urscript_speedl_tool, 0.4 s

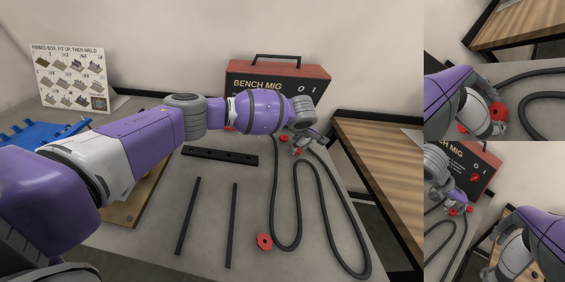R 414 188 126, 0 100 0, 25 -1 97, 49, tips 15 15 124, 24 79 125, 6 79 126, -10 40 66. L 323 411 360, 0 100 1, -84 0 -55, 28, tips 15 -24 124, 24 -67 125, 6 -68 125, -10 -40 59. Base. Camera 435, 0 71 70, 100 0 0

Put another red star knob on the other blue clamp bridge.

speedl(in_tool([0.111, 0.146, 0.096, 0.01, 0.00, 0.11]), a=5) # right
rq_move(85) # right
set_thumb([0.000, -0.005, 0.000]) # right
set_index([0.000, 0.004, 0.000]) # right
set_middle([0.000, 0.006, 0.000]) # right
set_ring([0.000, 0.000, 0.000]) # right
speedl(in_tool([-0.049, 0.060, -0.172, 0.00, 0.00, -0.09]), a=5) # left
rq_move(220) # left
set_thumb([0.000, 0.000, 0.000]) # left
set_index([0.000, 0.000, 0.000]) # left
set_middle([0.000, 0.000, 0.000]) # left
set_ring([0.000, -0.003, -0.004]) # left
set_base([0.000, 0.000, 0.000])
